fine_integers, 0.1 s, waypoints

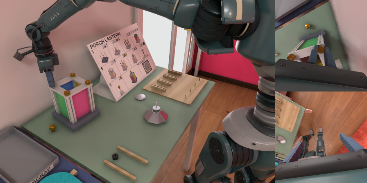R 357 -214 416, 0 0 -100, 0 -100 0, 110. L 313 728 174, 0 0 -100, 98 19 0, 20. Base. Camera -458 493 614, 82 -12 -55, -15 -99 0
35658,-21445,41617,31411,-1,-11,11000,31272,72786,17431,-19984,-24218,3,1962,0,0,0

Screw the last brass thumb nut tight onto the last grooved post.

35688,-21451,41659,31417,-1,0,11000,31313,72756,17467,-21152,-23216,-9,1161,2,3,-2
